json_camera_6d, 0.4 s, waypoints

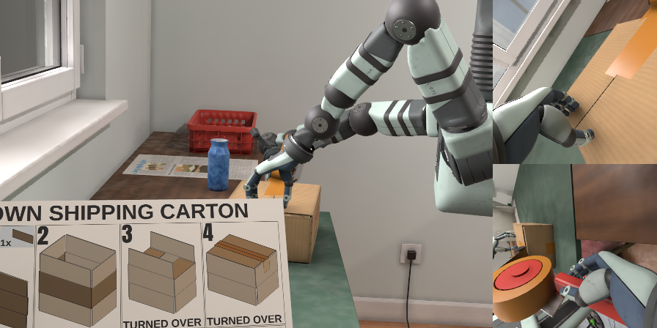R 109 23 1927, 48 -3 -88, -32 92 -21, 16, tips 12 22 104, 19 50 105, 4 50 104, -11 48 102. L 48 77 1501, -5 97 22, 97 10 -23, 46, tips 13 -11 104, 17 -68 105, 4 -70 105, -11 -71 102. Base. Camera 1274, 4 -98 -22
{"right": {"position": [0.109, 0.023, 1.927], "rotation": [-0.818, -0.381, -0.430, -0.320, 0.924, -0.209], "gripper": 0.016, "thumb": [0.012, 0.022, 0.104], "index": [0.019, 0.050, 0.105], "middle": [0.004, 0.050, 0.104], "ring": [-0.011, 0.048, 0.102]}, "left": {"position": [0.048, 0.077, 1.501], "rotation": [0.244, -0.202, 0.949, 0.969, 0.099, -0.228], "gripper": 0.046, "thumb": [0.013, -0.011, 0.104], "index": [0.017, -0.068, 0.105], "middle": [0.004, -0.070, 0.105], "ring": [-0.011, -0.071, 0.102]}, "base": [0.000, 0.000, 0.000]}

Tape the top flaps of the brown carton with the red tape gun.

{"right": {"position": [0.108, 0.024, 1.919], "rotation": [-0.819, -0.383, -0.427, -0.320, 0.923, -0.214], "gripper": 0.001, "thumb": [0.010, 0.064, 0.081], "index": [0.016, 0.027, 0.093], "middle": [0.004, 0.041, 0.100], "ring": [-0.009, 0.038, 0.097]}, "left": {"position": [0.049, 0.081, 1.501], "rotation": [0.244, -0.202, 0.948, 0.969, 0.100, -0.228], "gripper": 0.047, "thumb": [0.013, -0.009, 0.104], "index": [0.017, -0.069, 0.105], "middle": [0.004, -0.070, 0.105], "ring": [-0.011, -0.070, 0.102]}, "base": [0.000, 0.000, 0.000]}
